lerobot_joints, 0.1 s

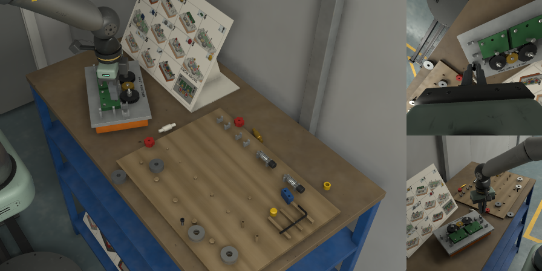R joints 26 7 20 123 -3 51 -143, 420 -47 131, 0 0 -100, 65 76 0, 8. Torso joints 511. Base. Camera -37 -1047 1040, 43 56 -71, 80 -60 0
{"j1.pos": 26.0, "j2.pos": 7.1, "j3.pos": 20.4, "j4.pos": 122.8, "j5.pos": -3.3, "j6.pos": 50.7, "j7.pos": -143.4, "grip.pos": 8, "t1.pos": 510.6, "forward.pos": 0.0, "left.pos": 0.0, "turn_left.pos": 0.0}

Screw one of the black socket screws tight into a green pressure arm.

{"j1.pos": 22.0, "j2.pos": 7.5, "j3.pos": 23.9, "j4.pos": 124.3, "j5.pos": -4.1, "j6.pos": 49.0, "j7.pos": -145.8, "grip.pos": 0, "t1.pos": 510.6, "forward.pos": 0.0, "left.pos": 0.0, "turn_left.pos": 0.0}
